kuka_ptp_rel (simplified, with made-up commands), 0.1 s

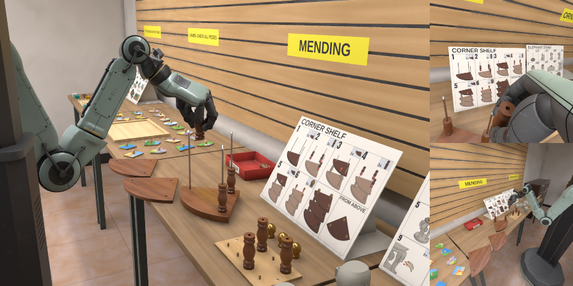R joints 65 13 133 -20 -105 50, 259 -485 296, 32 -22 -92, -49 -87 3, 16, tips 19 39 148, 30 73 149, 8 76 150, -13 51 68. Torso joints 668. Base. Camera -854 -305 576, 94 -19 -29, -20 -98 0

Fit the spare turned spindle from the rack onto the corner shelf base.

PTP_REL {A1 -2.59, A2 1.44, A3 -1.27, A4 -1.30, A5 -0.38, A6 -0.16}
GRIP(1.1)
SET_thumb({thumb_x 0.0, thumb_y -1.1, thumb_z 1.1})
SET_middle({middle_x -0.5, middle_y 1.1, middle_z 0.2})
